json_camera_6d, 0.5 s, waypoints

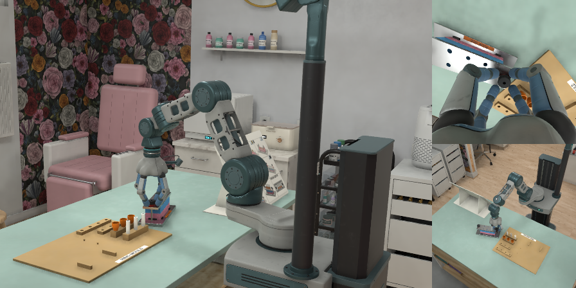R -227 197 1923, -3 98 20, -51 16 -84, 35, tips 0 -27 157, 27 0 158, 0 27 158, -27 0 158. Base. Camera 1522, 3 -98 -20
{"arm": {"position": [-0.227, 0.197, 1.923], "rotation": [0.857, 0.125, -0.499, -0.514, 0.155, -0.844], "gripper": 0.035, "thumb": [0.000, -0.027, 0.157], "index": [0.027, 0.000, 0.158], "middle": [0.000, 0.027, 0.158], "ring": [-0.027, 0.000, 0.158]}, "base": [0.000, 0.000, 0.000]}

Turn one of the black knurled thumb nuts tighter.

{"arm": {"position": [-0.227, 0.197, 1.923], "rotation": [0.857, 0.125, -0.500, -0.514, 0.155, -0.843], "gripper": 0.017, "thumb": [0.000, -0.017, 0.157], "index": [0.018, 0.000, 0.158], "middle": [0.000, 0.019, 0.158], "ring": [-0.018, 0.000, 0.158]}, "base": [0.000, 0.000, 0.000]}
